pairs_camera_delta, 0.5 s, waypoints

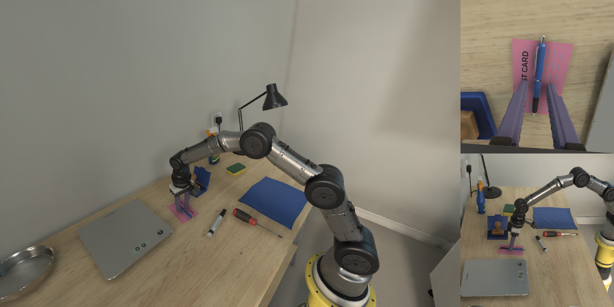R -195 219 752, -12 82 56, -72 32 -62, 26. Camera 556, 0 -89 -45

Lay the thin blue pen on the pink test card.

position x=+24 y=-72 z=-53 grip=+34
